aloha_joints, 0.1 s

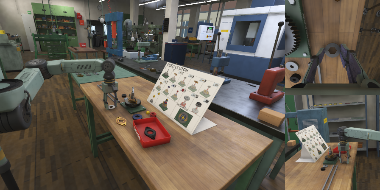R joints -83 100 83 108 78 93 60, 643 217 884, 0 0 -100, -100 -6 0, 47. Torso joints 618. Base. Camera 406 -575 1304, 46 80 -39, 87 -49 4
[-1.445, 1.752, 1.456, 1.892, 1.363, 1.617, 1.047, 0.39, 0.618, 0.000, 0.000, 0.000]

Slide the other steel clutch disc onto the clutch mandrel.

[-1.426, 1.796, 1.405, 1.849, 1.308, 1.661, 1.055, 0.34, 0.618, 0.000, 0.000, 0.000]
